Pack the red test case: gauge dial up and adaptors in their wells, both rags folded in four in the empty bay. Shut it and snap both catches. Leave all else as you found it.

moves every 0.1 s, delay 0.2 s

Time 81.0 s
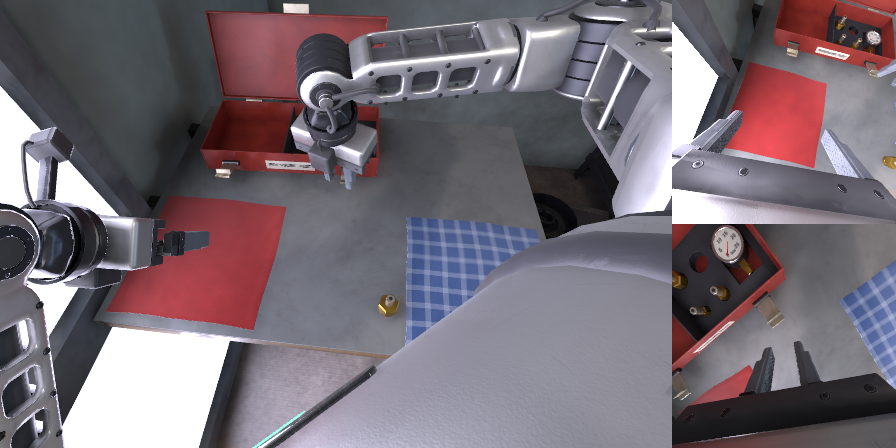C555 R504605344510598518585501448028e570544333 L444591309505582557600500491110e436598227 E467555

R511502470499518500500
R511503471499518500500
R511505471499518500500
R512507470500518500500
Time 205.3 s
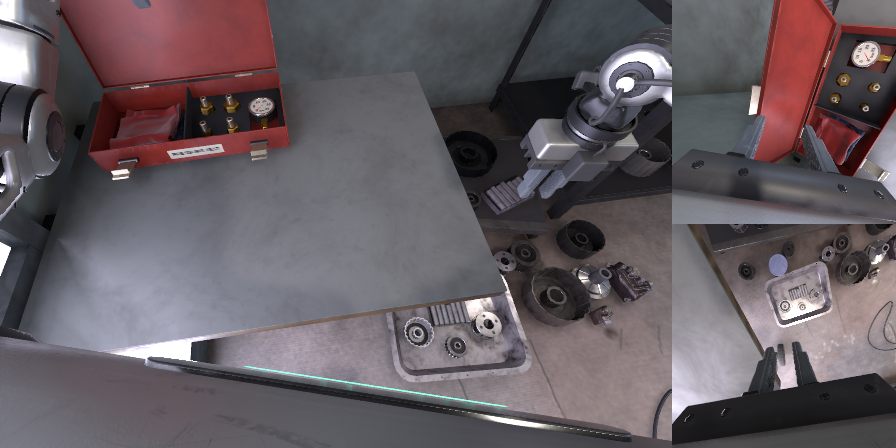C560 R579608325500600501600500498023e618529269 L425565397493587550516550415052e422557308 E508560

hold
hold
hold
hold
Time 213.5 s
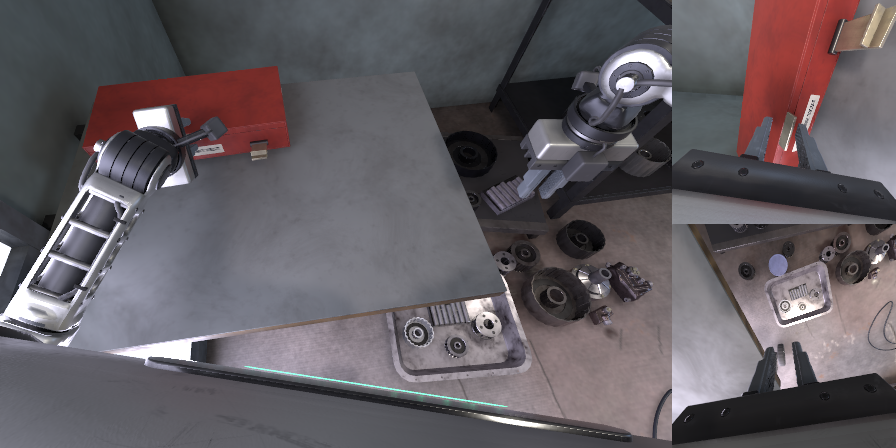C560 R579608325500600501600500498023e618529269 L436608358488558581512581443034e414594250 E508560

L514497491
L523502494
L526504495
L527504495
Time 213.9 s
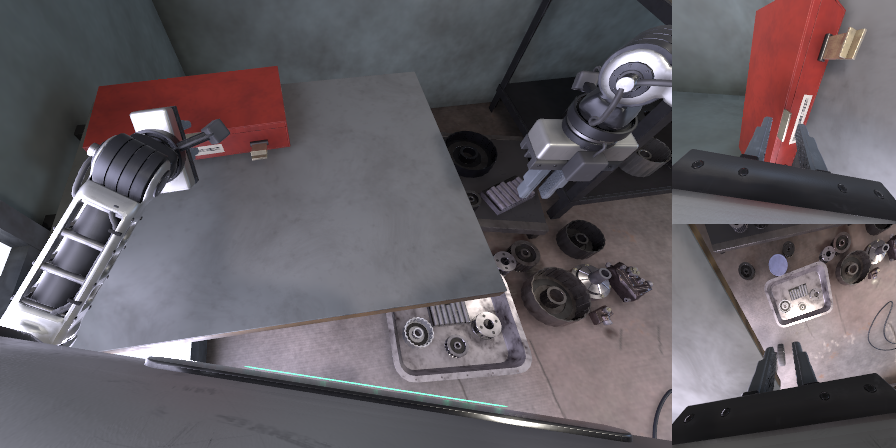C560 R579608325500600501600500498023e619529269 L439605352488559580512581442034e414594247 E508560

L527504495
L526505495
L526505497
L527505499
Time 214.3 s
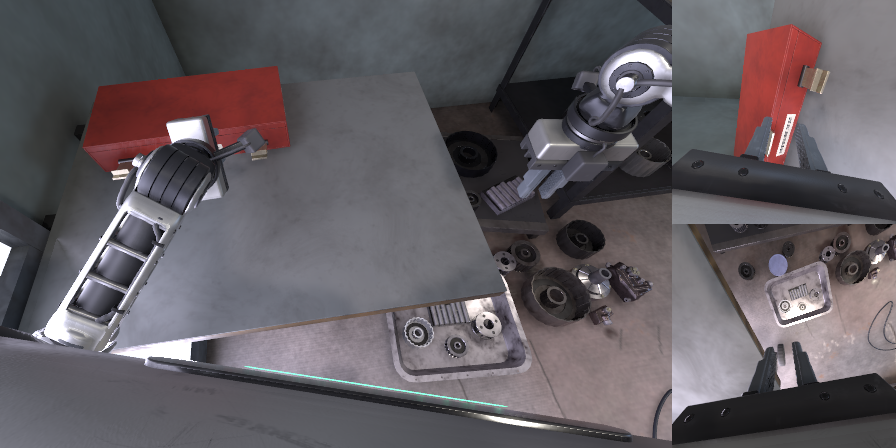C560 R579608325500600501600500498023e618529269 L453607350488559580512581442034e424598248 E508560

L527506500
L525506501
L517507505
L508508510
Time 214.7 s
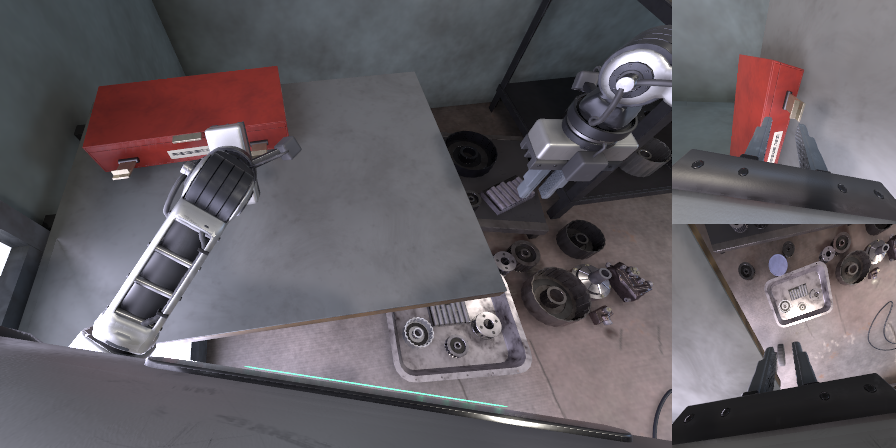C560 R579608325500600501600500498023e618529269 L463609349488559580512581442034e431600249 E508560

L502508511
L499507508
L499504505
hold
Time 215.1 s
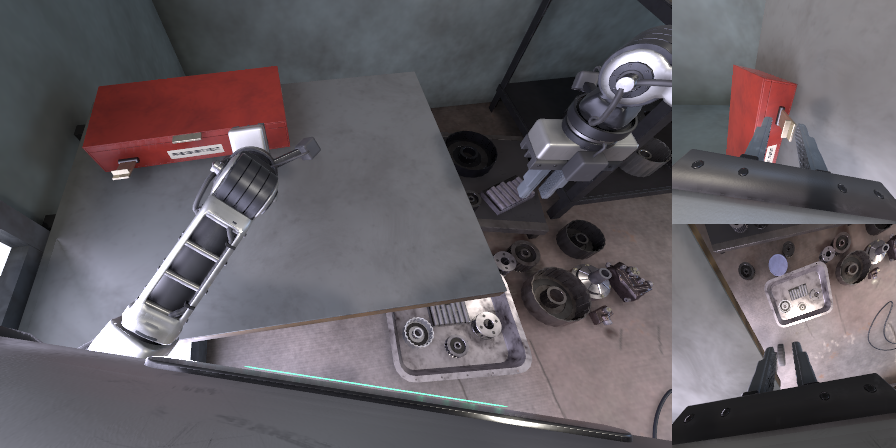C560 R579608325500600501600500498023e618529269 L468613353488559580512581442034e435600252 E508560

hold
hold
L500496500
L500491502
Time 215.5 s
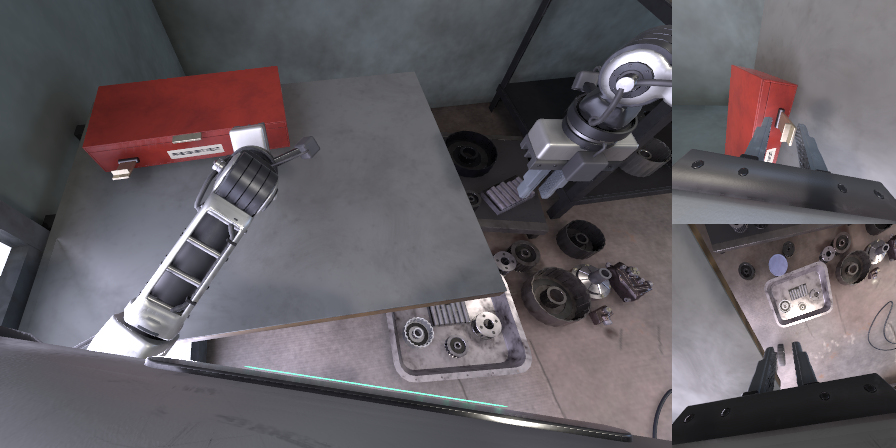C560 R579608325500600501600500498023e618529269 L467614354488559580512581442034e435600252 E508560

L499489503500500499500
L499490504
L499491505
L499491506e504499506
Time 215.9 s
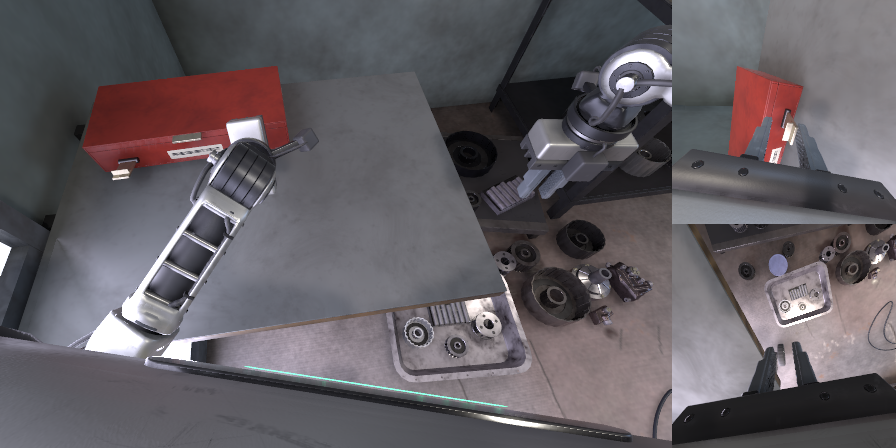C560 R579608325500600501600500498023e618529269 L467610355488559580512581442034e435600254 E508560

L498491507e504499507
L498491508
L498493509
L499495509
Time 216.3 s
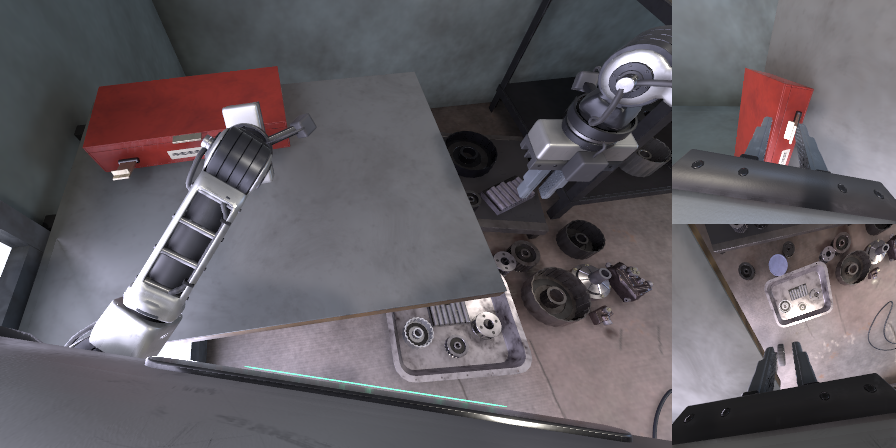C560 R579608325500600501600500498023e618529269 L467606358488559580512581442034e436600258 E508560

L499496508
L499497507
L499498506
L499499505
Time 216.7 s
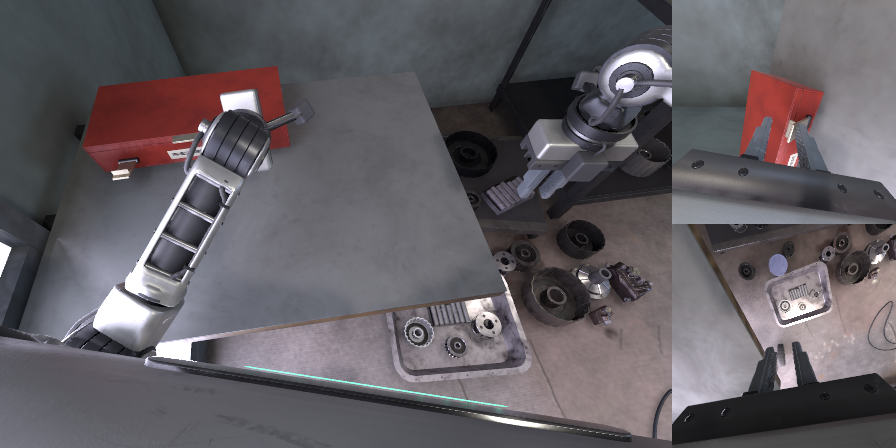C560 R579608325500600501600500498023e618529269 L466604361488559580512581442034e437599261 E508560

L500500503
hold
hold
L500500500
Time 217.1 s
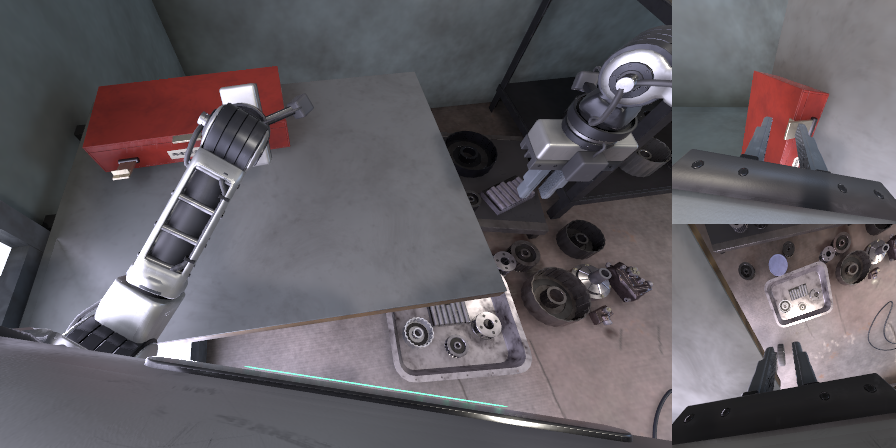C560 R579608325500600501600500498023e618529269 L466603363488559580512581442034e437599263 E508560

hold
L499501502
L499502503500500501500
L500501503
L500500503
hold
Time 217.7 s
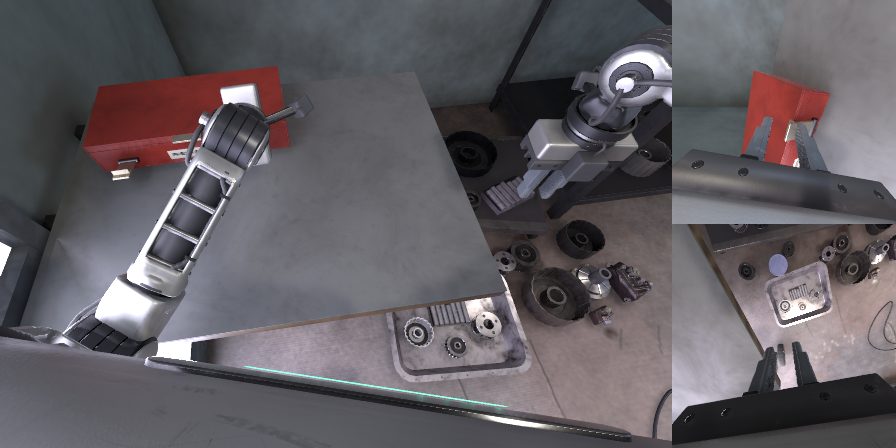C560 R579608325500600501600500498023e618529269 L466604364488559580512581442034e437599263 E508560

L500500501
L500498497
L501497494
L501498494
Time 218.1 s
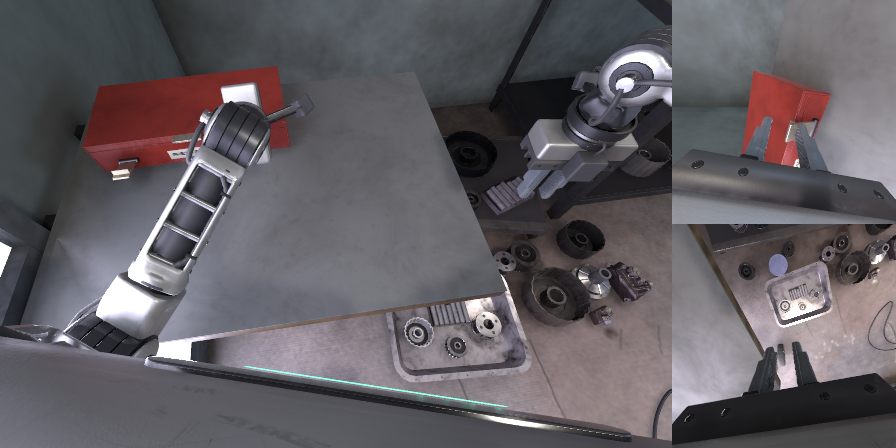C560 R579608325500600501600500498023e618529269 L466604364488559580512581442034e437599263 E508560

hold
L500500500
hold
L499500499
L496500494500499500500
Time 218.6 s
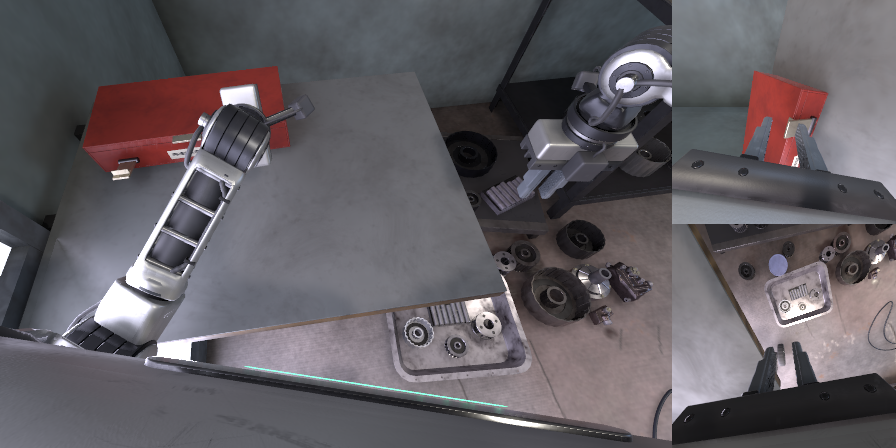C560 R579608325500600501600500498023e618529269 L466603362488559580512581442034e437599262 E508560

L492500488500498500500
L490500486500498500500
L488500486500498500500
L480501487500496500500
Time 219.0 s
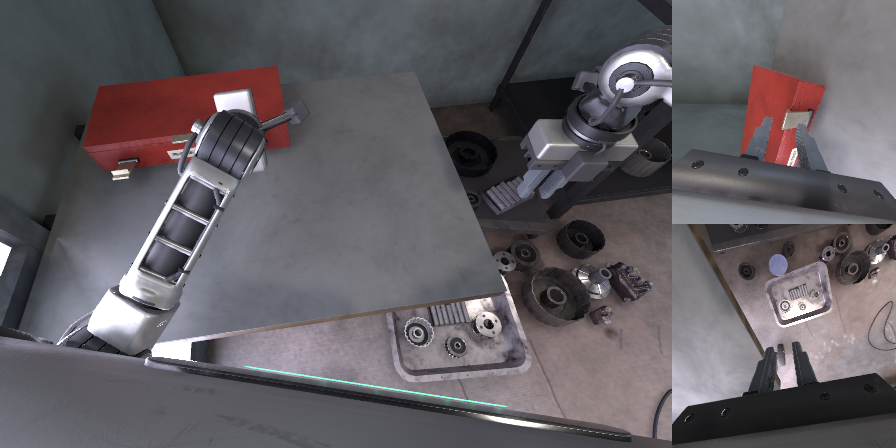C560 R579608325500600501600500498023e618529269 L463603358486559580513581443034e435599258 E508560

L471502488500495500500
L467503488500494500500
L467503489500494500500
L468504488500494500500
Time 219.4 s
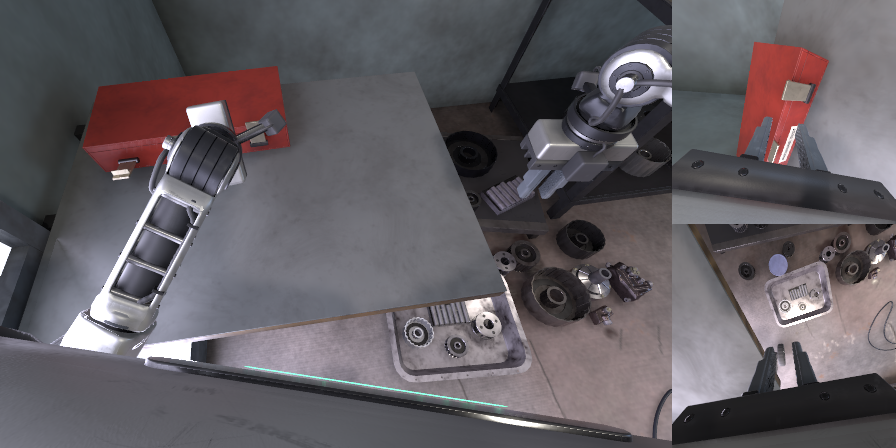C560 R579608325500600501600500498023e618529269 L453603353482559579516581444034e431599253 E508560

L467504488500494500500
L467503488500494500500
L470503489500495500500
L482502493500497500500
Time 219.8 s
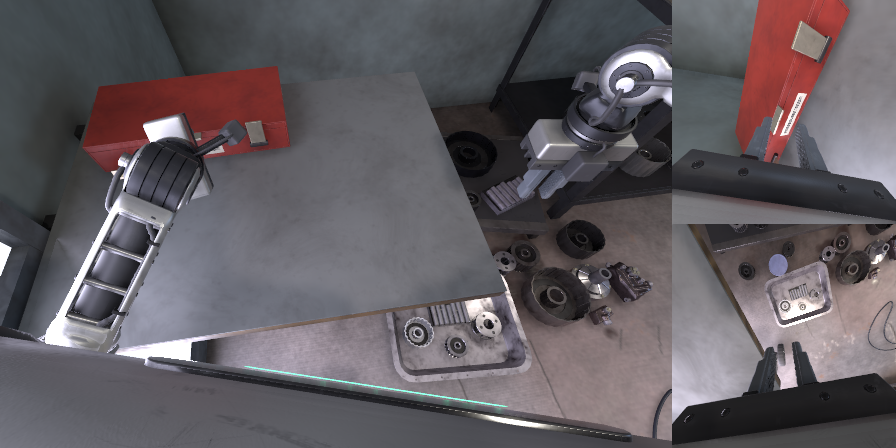C560 R579608325500600501600500498023e618529269 L439605348475559577522581445034e424598246 E508560

hold
hold
hold
L500500500e505502500
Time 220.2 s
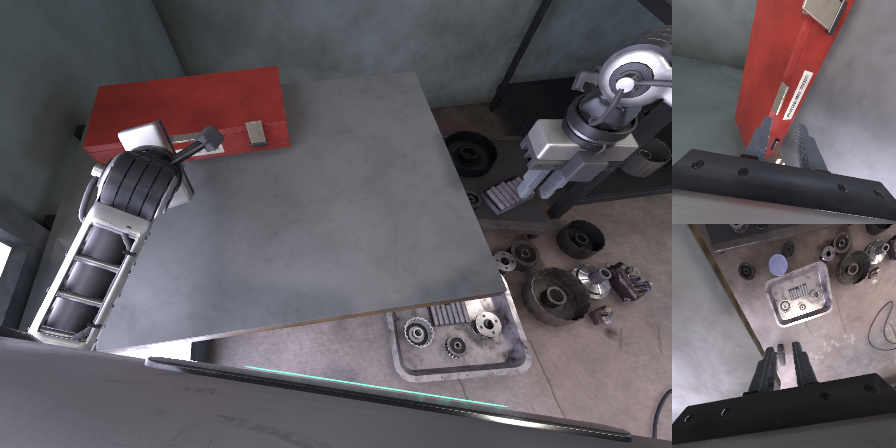C560 R579608325500600501600500498023e618529269 L432606345472559576524581446034e420597241 E508560

Le516505496
Le526508494
Le531508494
Le532507494
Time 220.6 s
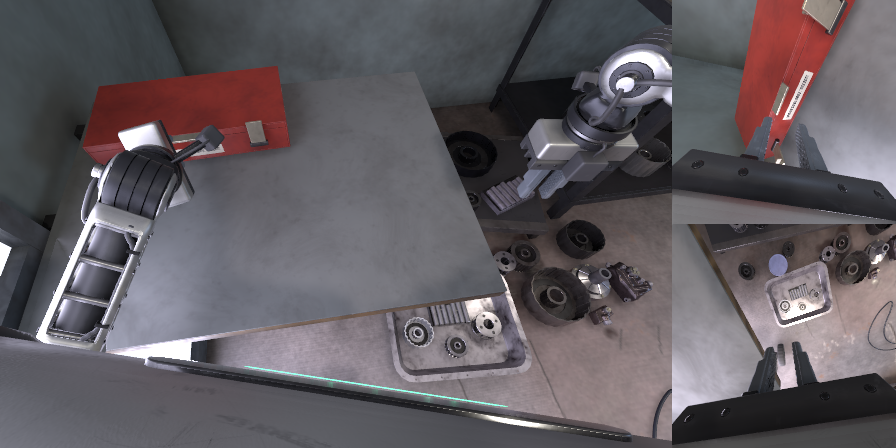C560 R579608325500600501600500498023e618529269 L432606345472559576524581446034e423598240 E508560

Le532505495
Le526503497
hold
hold
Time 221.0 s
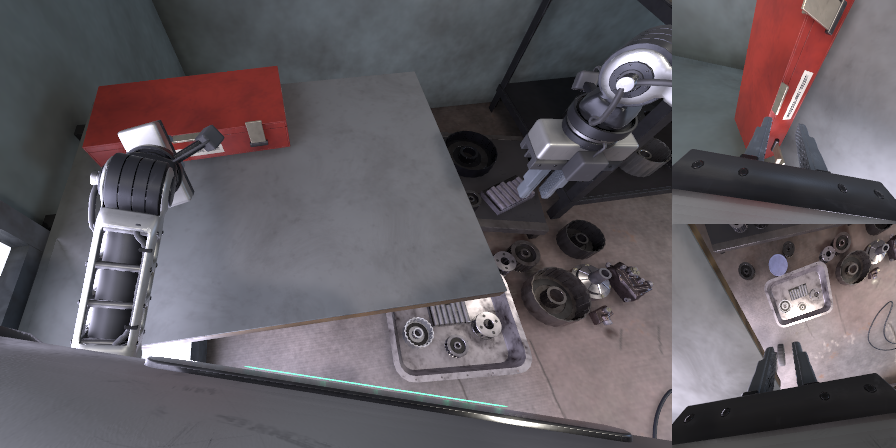C560 R579608325500600501600500498023e618529269 L432606345472559576524581446034e437601238 E508560

L484502494
L468504488
L462505485500500501500
L462505485
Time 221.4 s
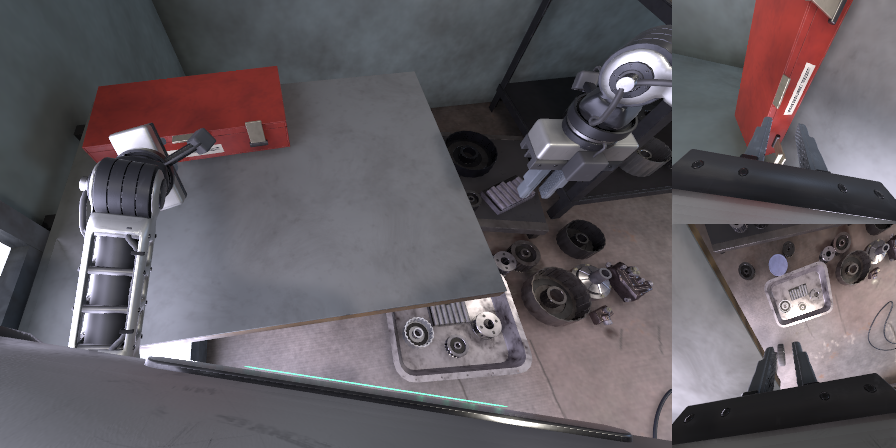C560 R579608325500600501600500498023e618529269 L427606343472559576524581446034e438601236 E508560

L464506488e480491482
L468507491
L478509499
L488509507
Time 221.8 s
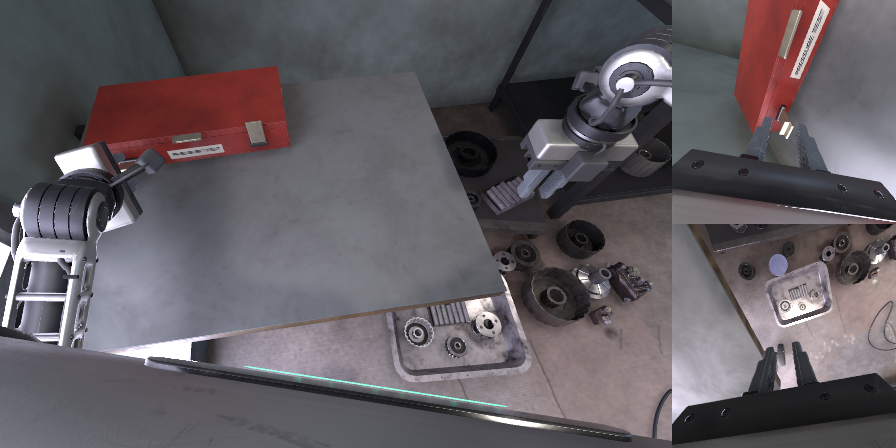C560 R579608325500600501600500498023e618529269 L411609338471559576523581446034e427597228 E508560

L495509510
L498508509
L500505506
hold
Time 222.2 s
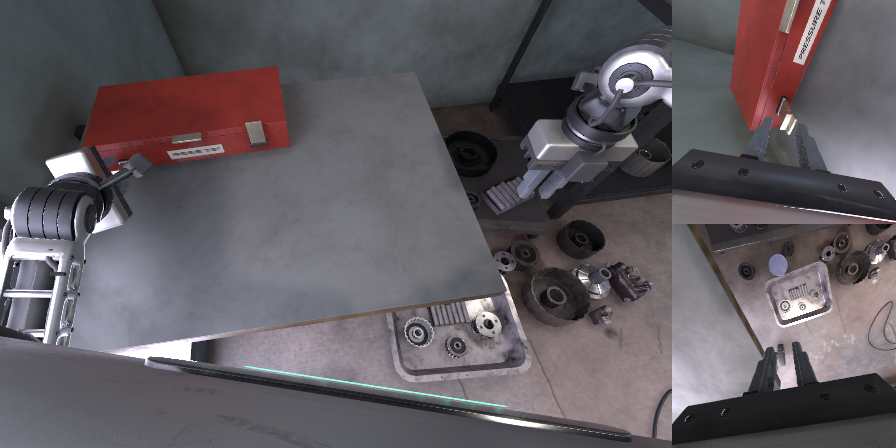C560 R579608325500600501600500498023e618529269 L406613340471559576523581446034e423596228 E508560

hold
hold
L501496501
L501492503500500499500
L501490504
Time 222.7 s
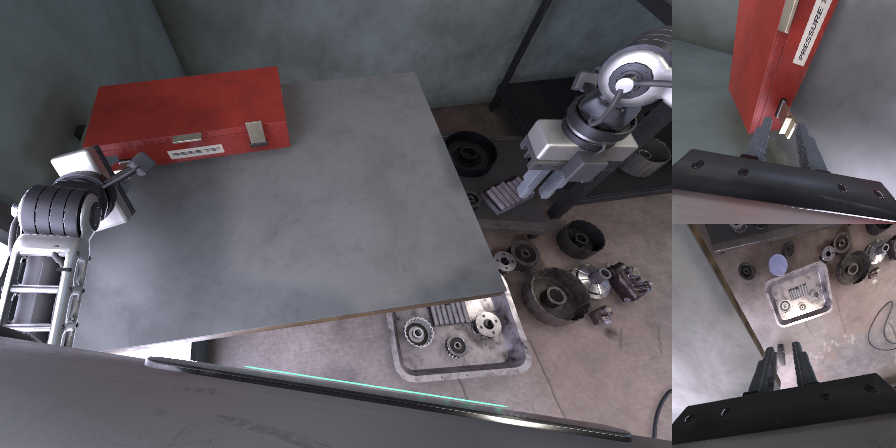C560 R579608325500600501600500498023e618529269 L406614341471559576523581446034e424597229 E508560

L500489504
L499489505
L499490506
L499492507
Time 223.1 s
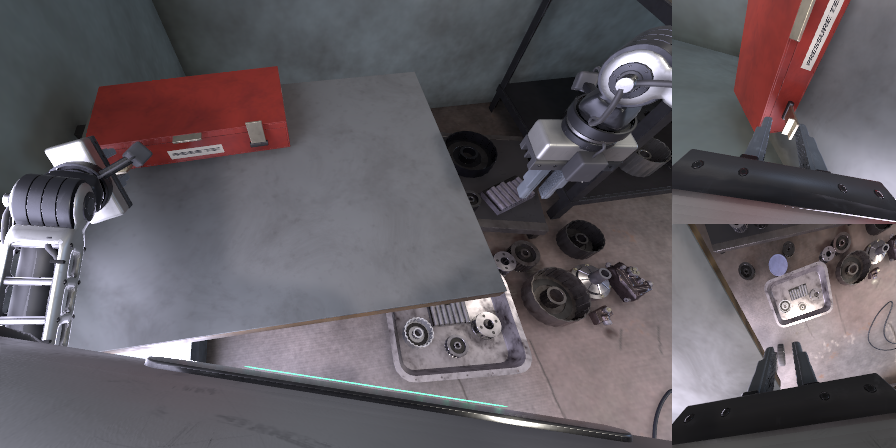C560 R579608325500600501600500498023e618529269 L407610343472559576524581446034e423597232 E508560

L499493508
L498494508
L498494509
L499495508
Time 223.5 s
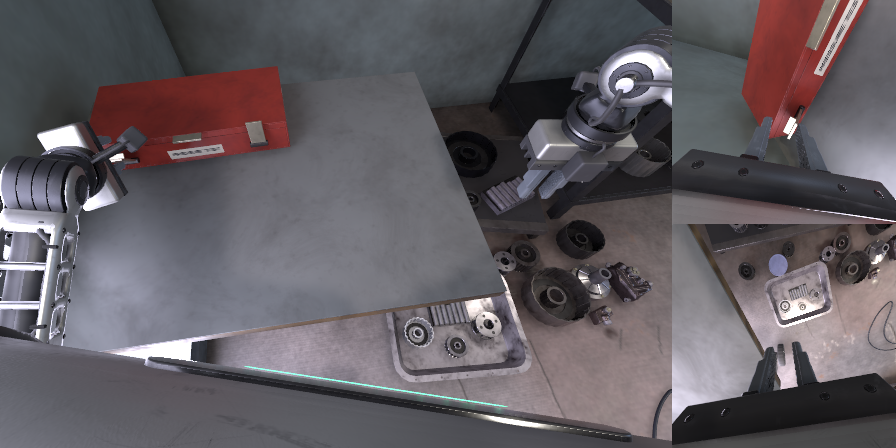C560 R579608325500600501600500498023e618529269 L406606346472559576524581446034e421597236 E508560

L499497508
L499499507
L499501505
L500501503
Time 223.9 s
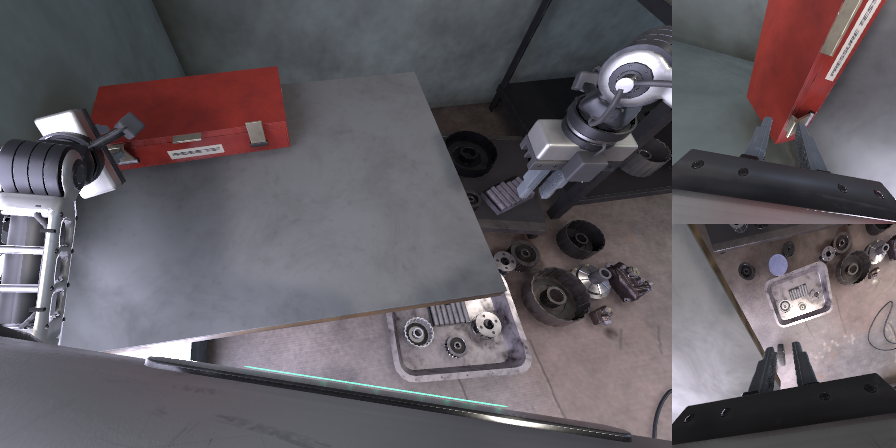C560 R579608325500600501600500498023e618529269 L406604350472559576524581446034e420597240 E508560

L500500501
hold
hold
L499500502
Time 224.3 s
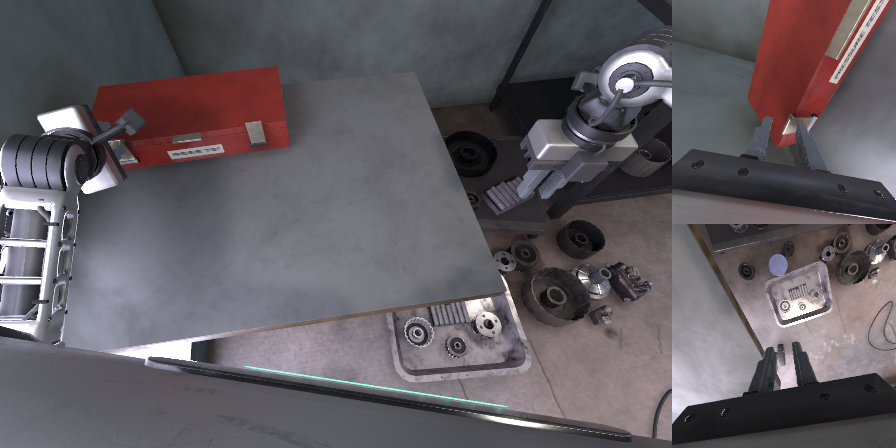C560 R579608325500600501600500498023e618529269 L405604351472559576524581446034e420597242 E508560

L498501504
L499501504
L500500503
L500500502
L500500501
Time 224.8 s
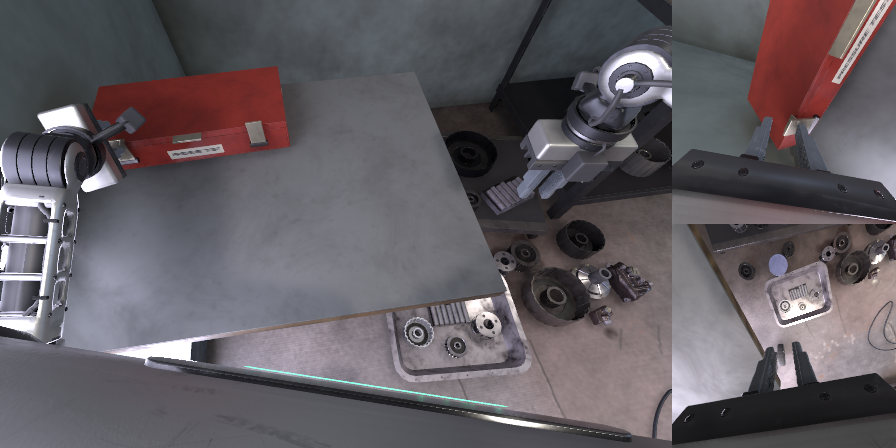C560 R579608325500600501600500498023e618529269 L405604352472559576524581446034e419597243 E508560

L501499497
L502497493
L502498494
L501500497
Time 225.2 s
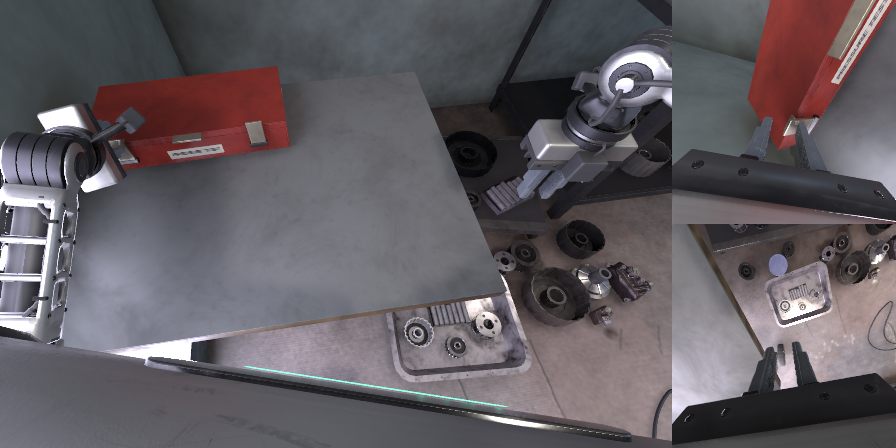C560 R579608325500600501600500498023e618529269 L405604351472559576524581446034e419597243 E508560

hold
hold
L507501497500501501500e506502497
L514502493500502501500e508503492
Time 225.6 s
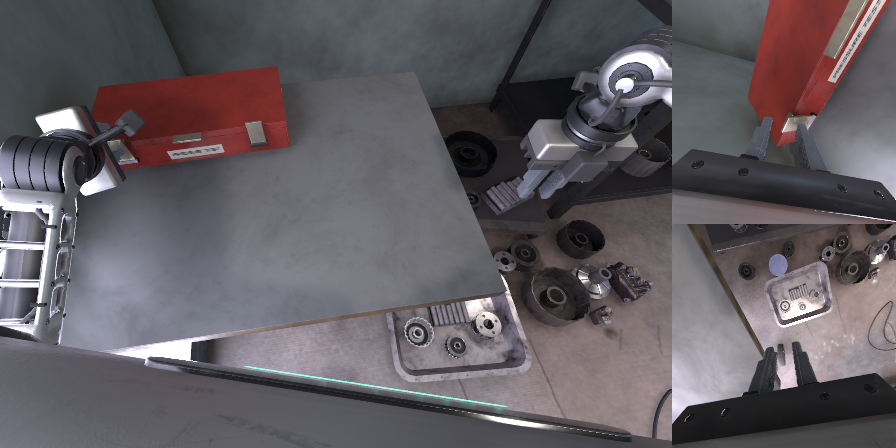C560 R579608325500600501600500498023e618529269 L406604350472559576524581446034e420597241 E508560

L516501491500503500500e505502490
L517501493500504500500e504501491
L523503499500505500500
L528503504500506500500
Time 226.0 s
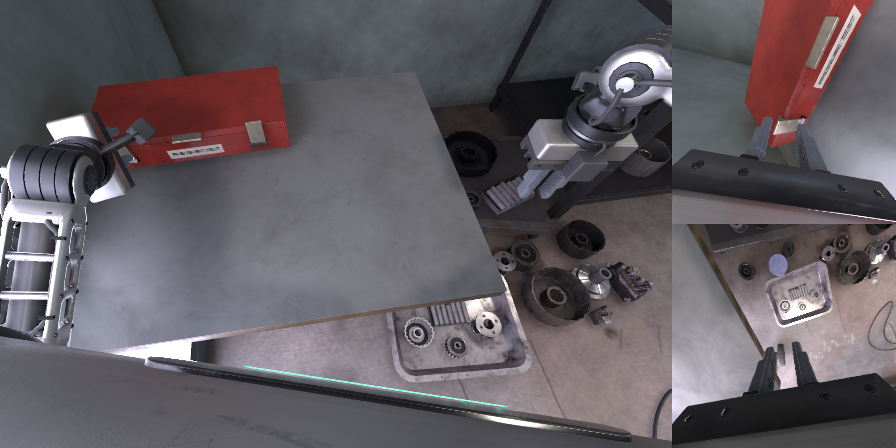C560 R579608325500600501600500498023e618529269 L411604347474559577521581445034e422597238 E508560

L531503505500506500500
L531503505500506500500
L532503505500506500500
L530504506500506500500
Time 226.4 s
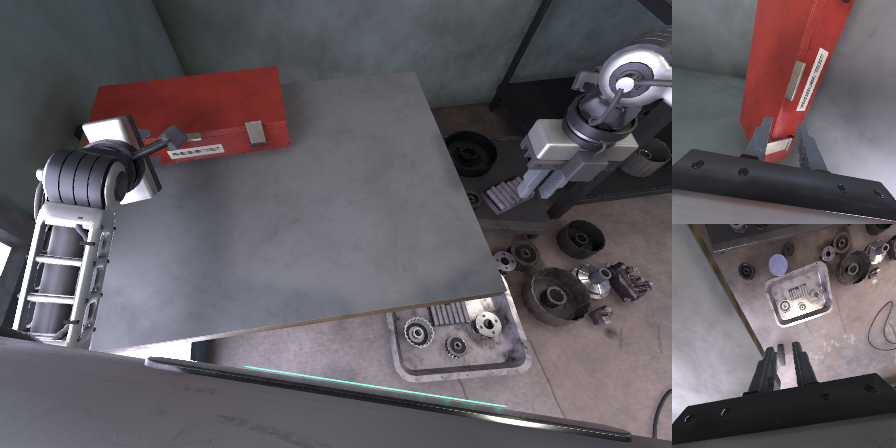C560 R579608325500600501600500498023e618529269 L424605349481559579516581444034e425598238 E508560

L520503508
L509501509500502500500
L504500510
L503500510500501500500
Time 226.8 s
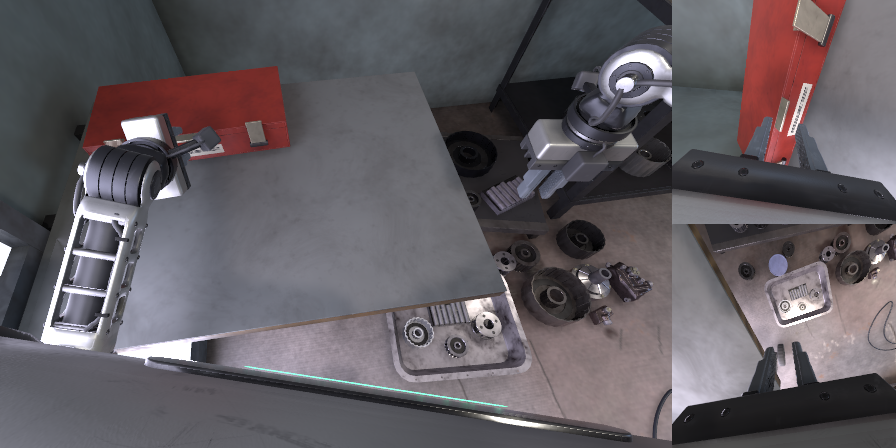C560 R579608325500600501600500498023e618529269 L434607352486558580512581443034e428599241 E508560

L502501509
L500503508
L498504508
L498504507e502500505
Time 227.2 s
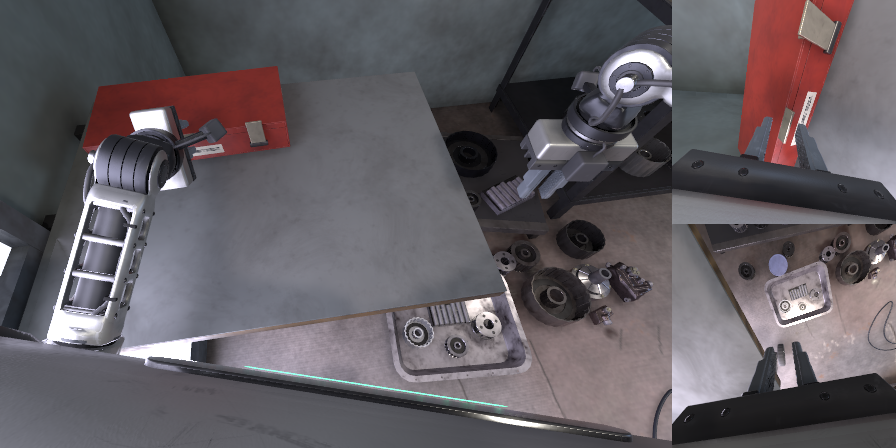C560 R579608325500600501600500498023e618529269 L435607356487559580511581443034e429600245 E508560

L499502505e503500503
Le501500501
hold
hold
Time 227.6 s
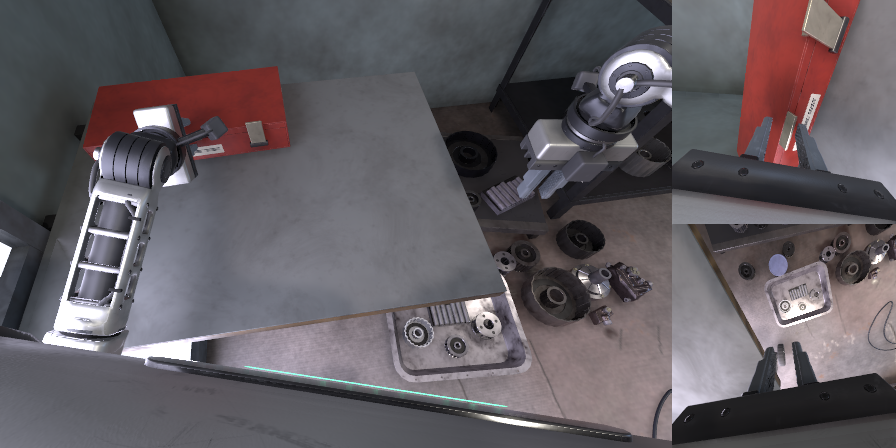C560 R579608325500600501600500498023e618529269 L435609358487559580511581443034e429600247 E508560

L500497499
L500495499
L500495500
L500496500
L500497500
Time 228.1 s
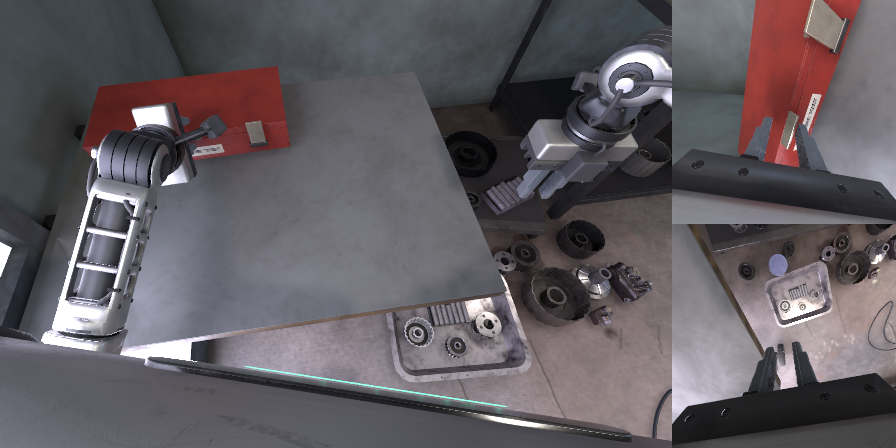C560 R579608325500600501600500498023e618529269 L435607358487559580511581443034e429600248 E508560

L500497500
hold
hold
R500500500500500500540 L501500496500501499540
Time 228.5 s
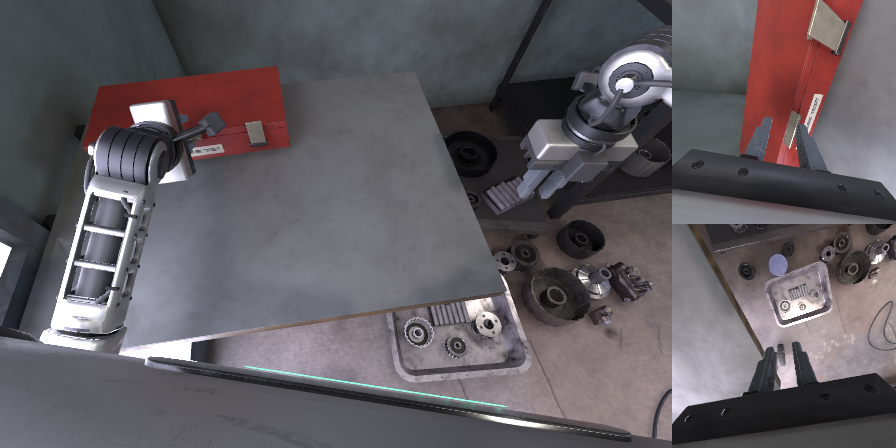C560 R579608325500600501600500498023e618529269 L435606358487559580511581442034e429600248 E508560

R500500500500500500540 L503501492500501499540
R500500500500500500540 L507499485498500499540
R500500500500500500540 L510496479496500499536
R500500500500500500540 L510494477496500499500
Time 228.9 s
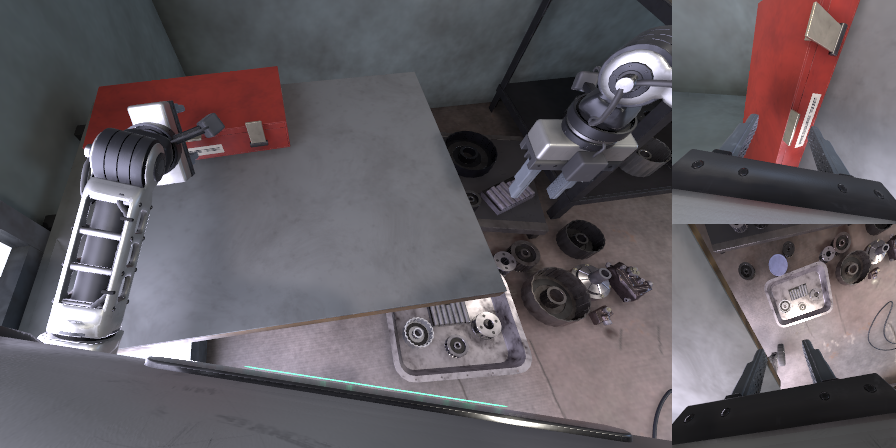C560 R579608325500600501600500498063e618529269 L436606356488559580512581442088e429600245 E508560

R500500500500500500514 L512495477495500499500
L520496479493500499500e513503498
R500500500 L528497482492500499500e520504505
L532496483491500499500e522504509
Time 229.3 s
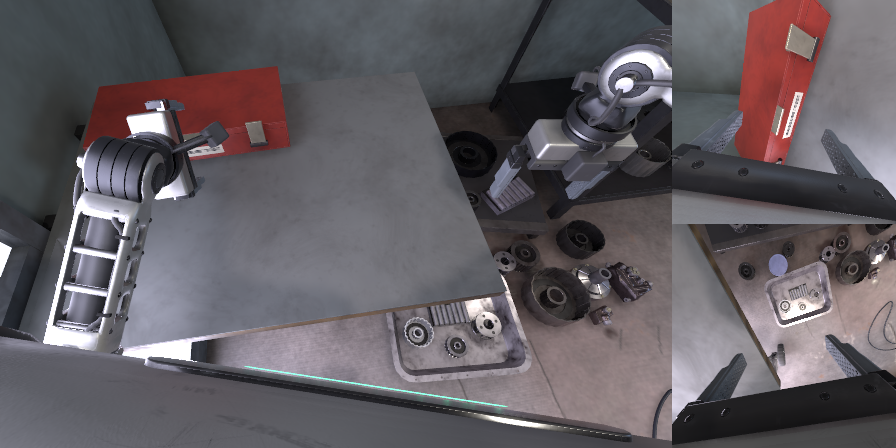C560 R579608325500600501600500498110e618529269 L440604347489564576513577437110e430600242 E508560

L533496482491500499500e522503510
L533497483491500498500e523502510
L530497485491500498500
L519499491
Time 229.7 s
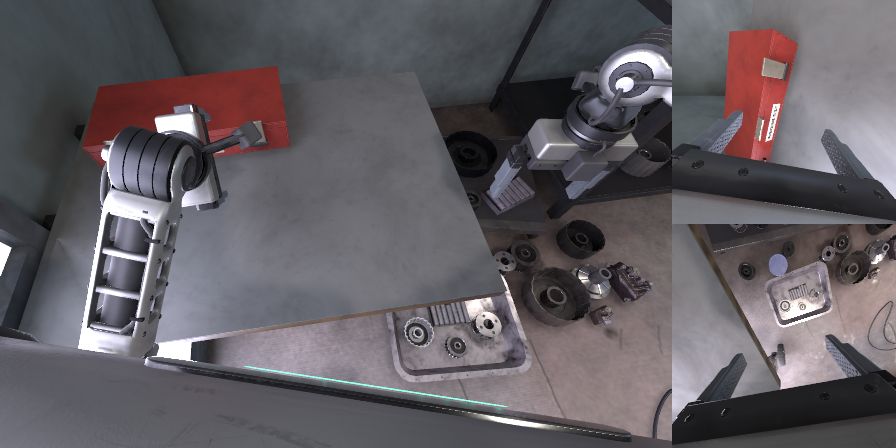C560 R579608325500600500600500498110e618529269 L454602338490573567514568428110e439601245 E508560

hold
hold
hold
hold
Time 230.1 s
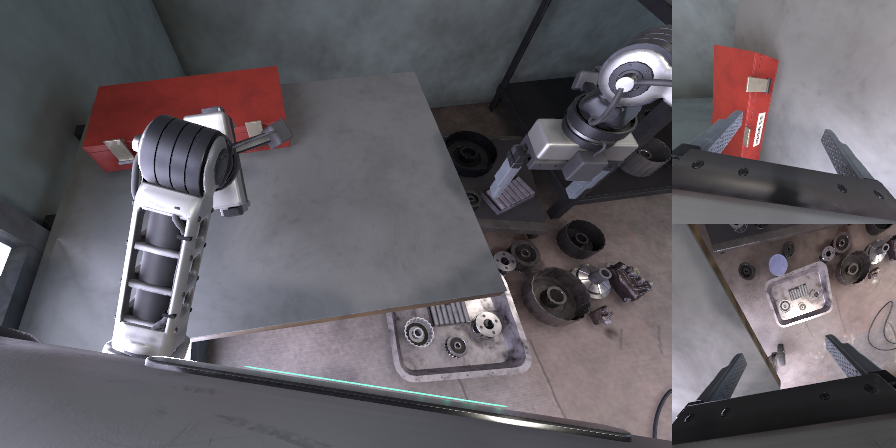C560 R579608325500600501600500498110e618529269 L462601334491579561515562423110e445602247 E508560

hold
hold
hold
hold
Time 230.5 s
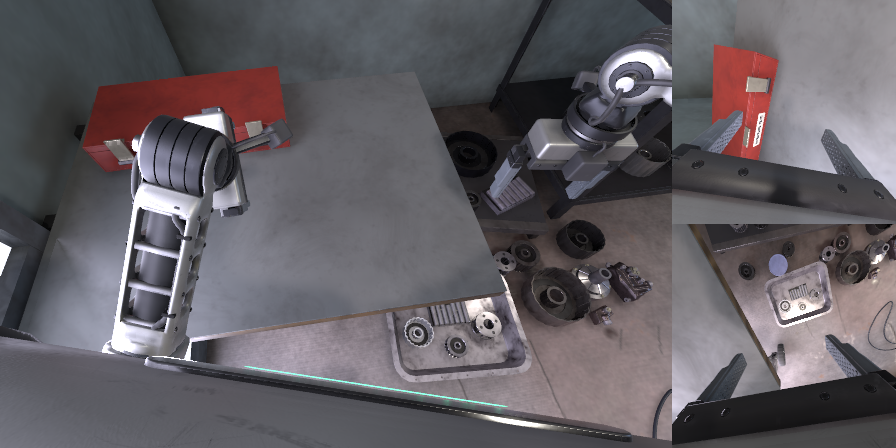C560 R579608325500600501600500498110e618529269 L462601334491579561515562423110e445602247 E508560

hold
hold
hold
hold
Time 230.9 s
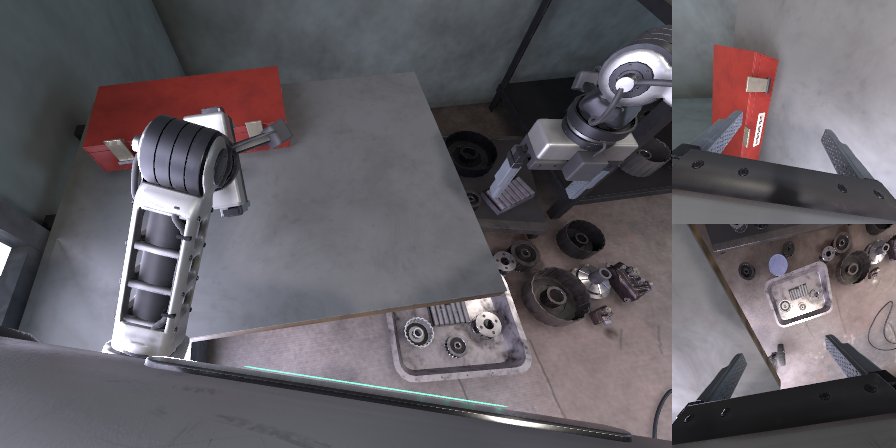C560 R579608325500600501600500498110e618529269 L462601334491579561515562423110e445602247 E508560

done
